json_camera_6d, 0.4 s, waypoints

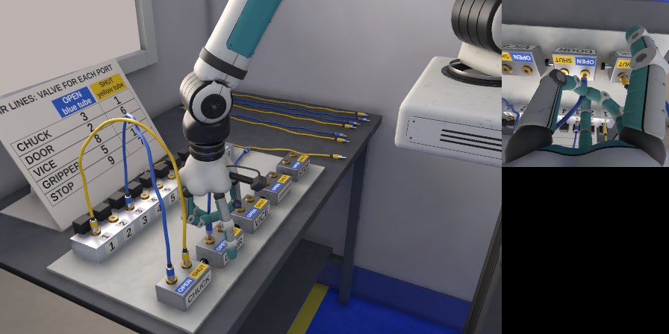R -79 101 836, -3 84 54, -98 7 -18, 0, tips 0 -6 132, 89 -29 145, 5 3 131, -5 8 131, -89 -29 145. Base. Camera 1442, -1 -88 -47
{"arm": {"position": [-0.079, 0.101, 0.836], "rotation": [0.190, 0.536, -0.823, -0.981, 0.074, -0.178], "gripper": 0.000, "thumb": [0.000, -0.006, 0.132], "index": [0.089, -0.029, 0.145], "middle": [0.005, 0.003, 0.131], "ring": [-0.005, 0.008, 0.131], "little": [-0.089, -0.029, 0.145]}, "base": [0.000, 0.000, 0.000]}

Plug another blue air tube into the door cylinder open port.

{"arm": {"position": [-0.077, 0.102, 0.837], "rotation": [0.190, 0.535, -0.823, -0.981, 0.077, -0.177], "gripper": 0.000, "thumb": [0.000, 0.008, 0.119], "index": [0.089, -0.029, 0.145], "middle": [-0.004, -0.006, 0.121], "ring": [0.004, -0.005, 0.119], "little": [-0.089, -0.029, 0.145]}, "base": [0.000, 0.000, 0.000]}
